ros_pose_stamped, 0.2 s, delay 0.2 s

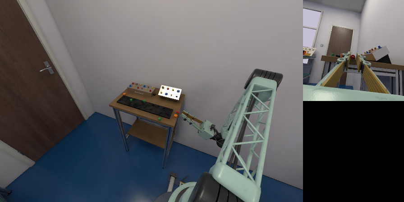R 534 -283 887, 71 61 36, 65 -76 0, 25. Base. Head -21 39. Camera 60 179 1523, 72 -28 -63, -36 -93 0
pose: {position: {x: 0.5342, y: -0.2827, z: 0.8866}, orientation: {x: -0.531, y: -0.195, z: -0.773, w: 0.286}}
gripper: {position: 0.0246}
base: {forward: 0.0000, left: 0.0000, turn_left: 0.000}
head: {pan: -0.367, tilt: 0.682}

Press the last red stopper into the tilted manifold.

pose: {position: {x: 0.5367, y: -0.2784, z: 0.8889}, orientation: {x: -0.531, y: -0.195, z: -0.773, w: 0.286}}
base: {forward: 0.0000, left: -0.0001, turn_left: 0.000}
head: {pan: -0.365, tilt: 0.683}
